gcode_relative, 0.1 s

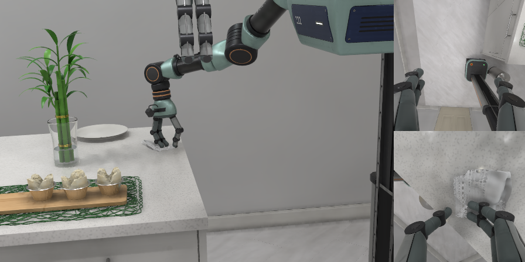R 393 -629 930, -10 10 -99, 76 -63 -14, 28, tips 0 -23 146, 12 24 146, -12 21 146. L 410 361 1344, 0 0 -100, 0 -100 0, 126, tips 0 75 145, 12 -74 147, -12 -74 147. Camera 485 1097 1415, -10 -96 -25, -99 12 -4

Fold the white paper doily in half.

T1 G91 G1 X3.5 Y-1.6 Z0.3 A0.0 B0.0 C0.0 S29.6
